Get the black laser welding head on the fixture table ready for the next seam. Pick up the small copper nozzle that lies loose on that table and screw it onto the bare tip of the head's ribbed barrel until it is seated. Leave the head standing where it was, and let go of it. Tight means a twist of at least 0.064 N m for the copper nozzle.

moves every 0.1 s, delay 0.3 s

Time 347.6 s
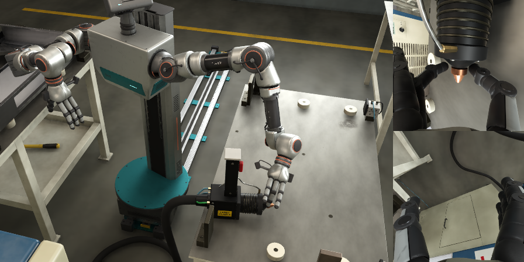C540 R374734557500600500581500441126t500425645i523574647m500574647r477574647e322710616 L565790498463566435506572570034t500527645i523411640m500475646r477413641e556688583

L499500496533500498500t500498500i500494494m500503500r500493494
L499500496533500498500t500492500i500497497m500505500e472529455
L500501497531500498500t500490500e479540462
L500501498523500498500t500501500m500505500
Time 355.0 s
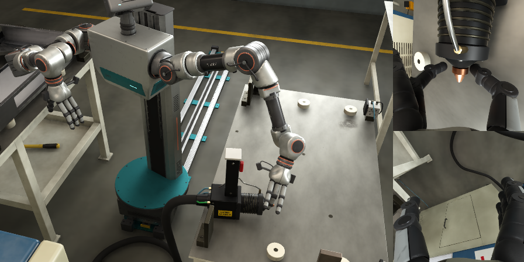C540 R374734557500600500581500441126t500425645i523574647m500574647r477574647e322710616 L565790497465580452507553584036t500528644i523406636m500474646r477407637e549683574

L500500497531500498500t500499500m500501500
L500500497524500498500t500496498i500498498m500507497r500499499
L500500498516500499500t500491497i500501501m500513495r500501500
Lt500487495i500504503m500519493r500503503
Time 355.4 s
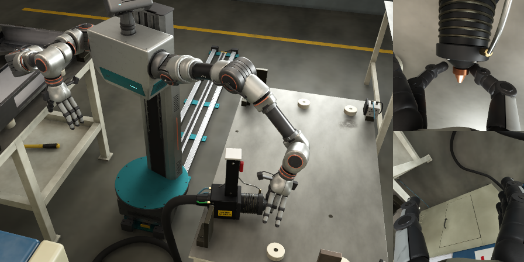C540 R374734557500600500581500441126t500425645i523574647m500574647r477574647e322710616 L565790496468595498509506599031t500526645i523401632m500477647r477401632e535689554

Li500506504m500514495r500505504
Lt500489497i500506505m500510497r500505503
Li500507504r500505503
L500499500496500501500i500507504r500504502
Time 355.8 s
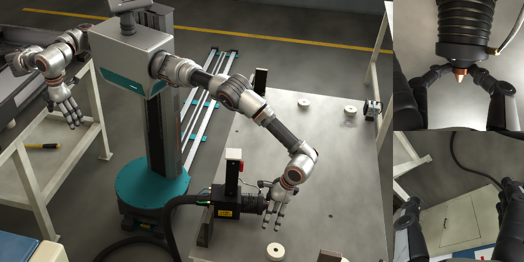C540 R374734557500600500581500441126t500425645i523574647m500574647r477574647e322710616 L565791496470594517509485599022t500524644i523403634m500484644r477405636e533701547

L500499501490500501500t500489497i500507504m500512496r500506504e500480506
L500499502481500502500i500507504m500514495r500507504
L500499504473500502500t500489497i500507504
L500499505469500503500m500515494
